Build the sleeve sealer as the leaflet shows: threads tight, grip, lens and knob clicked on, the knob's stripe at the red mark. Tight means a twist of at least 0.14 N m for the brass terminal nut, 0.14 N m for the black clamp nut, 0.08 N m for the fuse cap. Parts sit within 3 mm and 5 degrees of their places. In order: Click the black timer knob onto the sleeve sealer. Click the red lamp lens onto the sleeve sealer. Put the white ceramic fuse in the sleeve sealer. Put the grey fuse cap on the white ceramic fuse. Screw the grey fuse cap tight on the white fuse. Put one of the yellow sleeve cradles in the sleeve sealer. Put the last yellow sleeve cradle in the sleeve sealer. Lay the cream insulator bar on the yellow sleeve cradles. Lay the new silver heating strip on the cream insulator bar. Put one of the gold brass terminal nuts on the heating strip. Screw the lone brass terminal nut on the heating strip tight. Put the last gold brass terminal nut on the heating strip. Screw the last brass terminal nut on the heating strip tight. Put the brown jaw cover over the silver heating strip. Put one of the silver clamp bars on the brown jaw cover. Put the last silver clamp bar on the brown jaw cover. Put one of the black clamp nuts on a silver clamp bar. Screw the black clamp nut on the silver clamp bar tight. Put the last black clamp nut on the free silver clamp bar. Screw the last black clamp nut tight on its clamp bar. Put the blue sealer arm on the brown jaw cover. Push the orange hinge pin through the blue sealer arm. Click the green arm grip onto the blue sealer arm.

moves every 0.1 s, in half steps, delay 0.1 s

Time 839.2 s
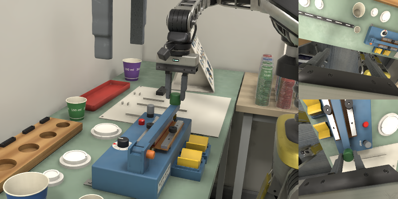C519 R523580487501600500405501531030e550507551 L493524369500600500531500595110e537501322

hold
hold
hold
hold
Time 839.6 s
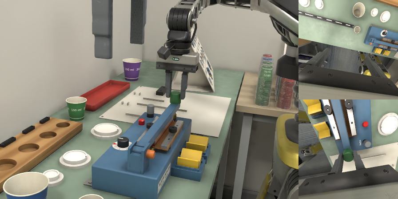C519 R523579487501600501405500531030e550506551 L493524369500600500531500595110e537501322

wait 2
R500502500
R502504499
R502504499
hold
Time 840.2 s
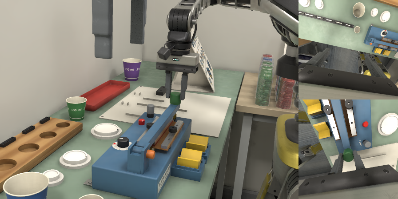C519 R523580487500600501405500531030e550506551 L493524369500600500531500595110e537501322

hold
R500500500
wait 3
R500500500500500500530
hold
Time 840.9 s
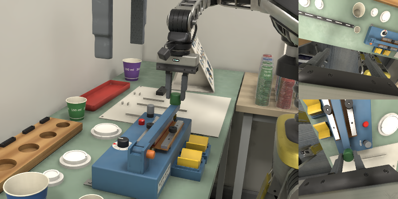C519 R523580487500600500405500531045e551507551 L493524369500600500531500595110e537501322

R502502499
hold
hold
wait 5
R498482501500500500540
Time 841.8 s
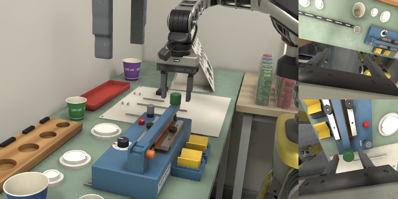C519 R523580487500600500405500531060e550507551 L493524369500600500531500595110e537501322

R498460501500500500540
R498438501498500501540
R500424504498500501511
R507424521
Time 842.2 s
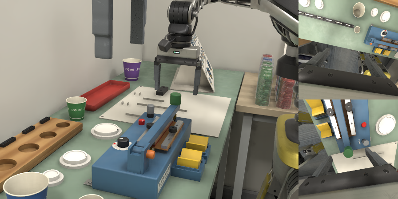C519 R523573487500600500405500530109e552503552 L493524369500600500531500595110e537501322

R515432542
R523448560
R524462571e573486540
R527470576e580492539
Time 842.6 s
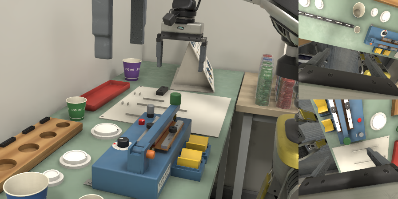C519 R526558495500600499405500531110e561497558 L493524369500600500531500595110e537501322

R529470575
R527472567
R521476557
R516482543
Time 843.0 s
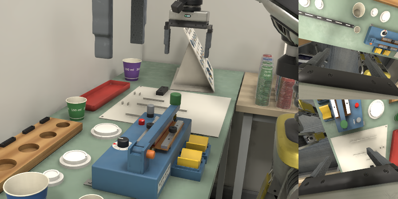C519 R531552511500600499405500531110e579497566 L493523369500600500531500595110e537501322

R511488530
R507494517
R504498507
R502500504
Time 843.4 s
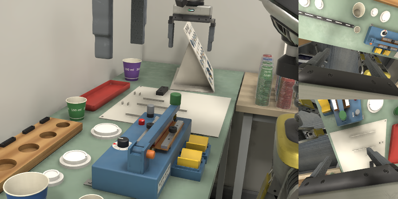C519 R534549518500600499405500530110e586498568 L493524369500600500531500595110e537501322

hold
hold
hold
hold
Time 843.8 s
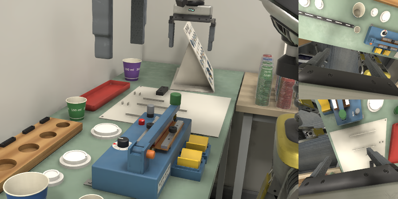C519 R534549518500600499405500531110e587498568 L493524369500600500531500595110e537501322

hold
hold
hold
hold
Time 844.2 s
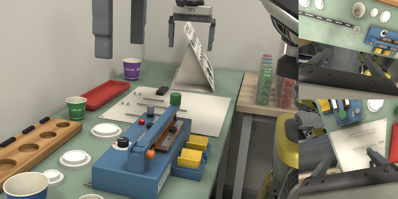C519 R534549518500600499405500531110e587498568 L493524369500600500531500595110e537501322

hold
hold
hold
hold
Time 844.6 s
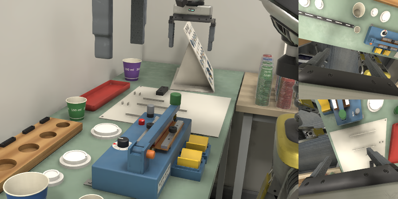C519 R534549518500600499405500531110e587498568 L493524369500600500531500595110e537501322

done
